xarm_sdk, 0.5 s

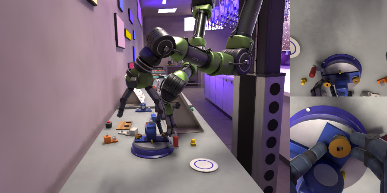R 450 107 77, 0 0 -100, -33 94 0, 31, tips 0 -25 145, 12 23 147, -12 23 147. L 601 320 233, 0 0 -100, 86 -50 0, 126, tips 0 75 145, 12 -74 147, -12 -74 147. Base. Camera 743 989 415, -23 -96 -18, -97 24 -4
right.set_servo_cartesian([449.8, 107.2, 77.2, 179.9, 0.1, -160.7])
right.set_gripper_position(210)
right.move_thumb(0.0, -24.9, 145.2)
right.move_index(11.5, 23.4, 146.7)
right.move_middle(-11.5, 23.3, 146.5)
left.set_servo_cartesian([600.6, 320.5, 232.9, -179.9, 0.1, 59.8])
left.set_gripper_position(850)
left.move_thumb(0.0, 75.2, 145.4)
left.move_index(11.5, -74.1, 146.5)
left.move_middle(-11.5, -74.1, 146.5)
base.move(0.0, 0.0, 0.0)

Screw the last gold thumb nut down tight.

right.set_servo_cartesian([449.6, 107.3, 77.2, 179.9, 0.1, -160.7])
right.set_gripper_position(41)
right.move_thumb(0.0, -13.3, 142.6)
right.move_index(11.5, 11.9, 144.3)
right.move_middle(-11.5, 12.5, 144.0)
left.set_servo_cartesian([600.4, 320.5, 233.0, -179.9, 0.0, 59.8])
base.move(0.1, 0.0, 0.0)
